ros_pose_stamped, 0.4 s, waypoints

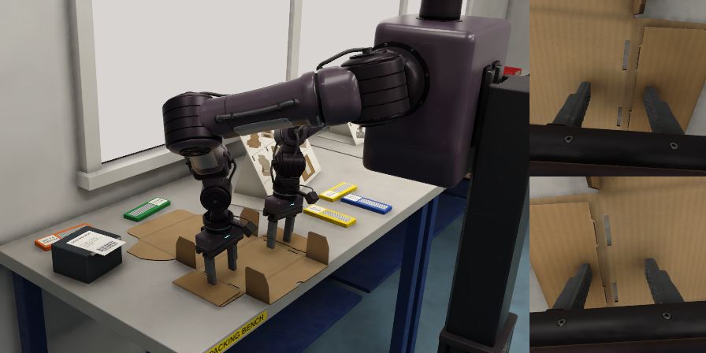R 430 -131 23, 1 12 -99, 11 99 12, 60. L 452 89 23, -1 -12 -99, 11 99 -12, 60. Base. Camera -269 1089 737, 49 -79 -36, -84 -54 4
right_pose: {position: {x: 0.4301, y: -0.1309, z: 0.0230}, orientation: {x: 0.056, y: 0.997, z: 0.059, w: 0.003}}
right_gripper: {position: 0.0597}
left_pose: {position: {x: 0.4525, y: 0.0891, z: 0.0231}, orientation: {x: -0.056, y: -0.997, z: 0.058, w: 0.002}}
left_gripper: {position: 0.0598}
base: {forward: 0.0000, left: 0.0000, turn_left: 0.000}

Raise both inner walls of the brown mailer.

right_pose: {position: {x: 0.4307, y: -0.1170, z: 0.0404}, orientation: {x: 0.056, y: 0.997, z: 0.061, w: 0.005}}
right_gripper: {position: 0.0596}
left_pose: {position: {x: 0.4514, y: 0.0749, z: 0.0411}, orientation: {x: -0.056, y: -0.997, z: 0.059, w: 0.003}}
left_gripper: {position: 0.0597}
base: {forward: 0.0002, left: 0.0000, turn_left: 0.000}
